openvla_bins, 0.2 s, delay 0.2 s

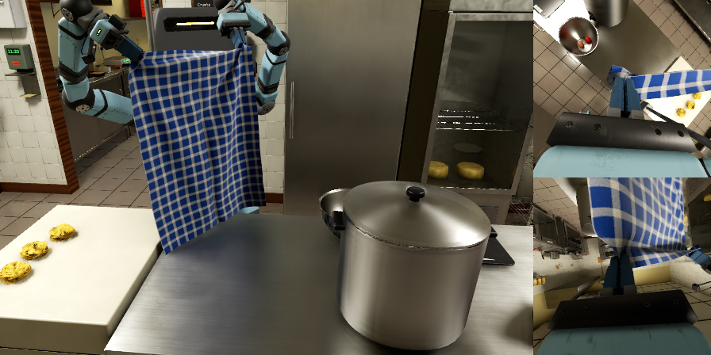R -350 -331 1039, 77 59 25, 1 -41 91, 2. L -85 -438 1278, 32 92 -24, -87 20 -44, 3. Camera 757, 0 -92 -40

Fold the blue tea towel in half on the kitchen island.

129 120 125 128 128 128 0 128 131 129 128 128 128 11
